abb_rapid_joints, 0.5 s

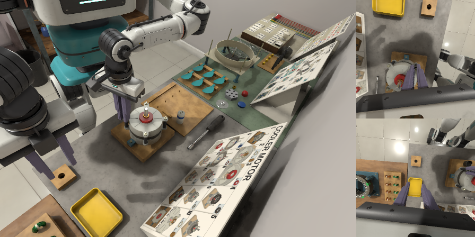R joints 102 47 -96 85 98 -94 30, 522 -287 199, 0 0 -100, -13 99 0, 39. L joints 86 1 -88 85 86 -92 -158, 411 -70 124, 0 0 -100, -89 -46 0, 9. Torso joints 375. Base. Camera 815 -254 654, -43 48 -76, 62 77 13
T_ROB_R: MoveAbsJ [102.1,46.9,-96.0,84.6,97.9,-93.5,30.1], vmax, fine, tool0;
T_ROB_R: g_MoveTo 39.5;
T_ROB_L: MoveAbsJ [86.5,1.0,-87.6,85.4,86.0,-92.0,-158.1], vmax, fine, tool0;
T_ROB_L: g_MoveTo 9.2;
Set_torso [374.7];
Set_base [0.0,0.0,0.0];

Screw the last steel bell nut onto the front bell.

T_ROB_R: MoveAbsJ [103.4,46.6,-95.5,83.9,98.7,-95.2,29.8], vmax, fine, tool0;
T_ROB_L: MoveAbsJ [89.1,1.2,-88.1,85.3,89.1,-91.7,-152.2], vmax, fine, tool0;
T_ROB_L: g_MoveTo 24.2;
Set_torso [360.5];
Set_base [-0.1,0.1,0.0];
